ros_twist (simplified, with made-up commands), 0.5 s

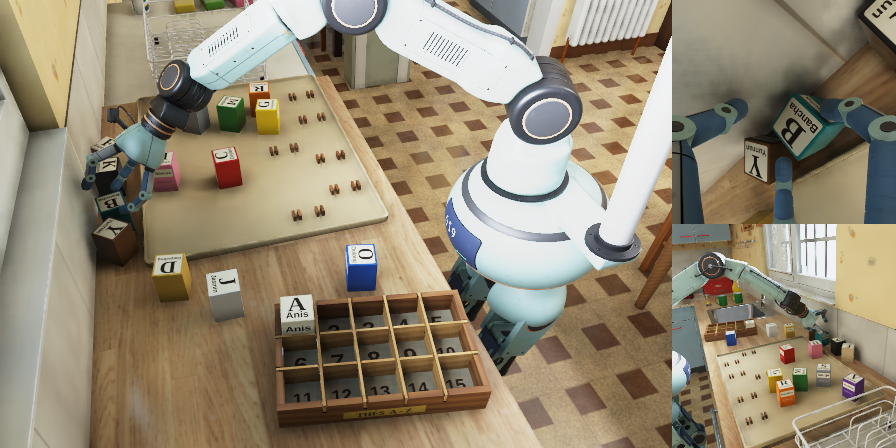R 766 -167 92, 70 17 -69, -67 -16 -72, 72, tips 0 -44 147, 38 22 146, -38 22 147. Base. Camera 578 731 764, -20 -70 -68, -96 28 0

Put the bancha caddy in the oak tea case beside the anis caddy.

twist: {linear: {x: 0.002, y: -0.001, z: -0.016}, angular: {x: 0.00, y: 0.00, z: 0.00}}
gripper: {position: 0.066}
thumb: {thumb_x: 0.000, thumb_y: -0.001, thumb_z: 0.001}
index: {index_x: 0.000, index_y: 0.001, index_z: 0.001}
middle: {middle_x: -0.001, middle_y: 0.002, middle_z: 0.001}
cmd_vel: {linear: {x: 0.000, y: 0.000}, angular: {z: 0.000}}
